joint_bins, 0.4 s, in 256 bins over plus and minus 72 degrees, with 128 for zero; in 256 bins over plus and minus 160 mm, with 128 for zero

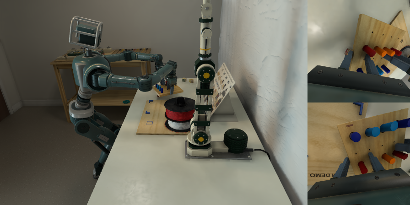R joints 86 39 -81 78 -85 88 -141, 546 -189 101, -1 22 -98, 0 98 22, 57. L joints 88 12 -86 68 -80 73 54, 544 -45 101, 1 -39 -92, 0 -92 39, 38. Torso joints 297. Base. Camera -39 -1688 786, 26 86 -44, 95 -32 -6

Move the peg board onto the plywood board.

128 128 128 128 128 128 128 127 128 128 128 128 128 128 128 82 128 127 135 123
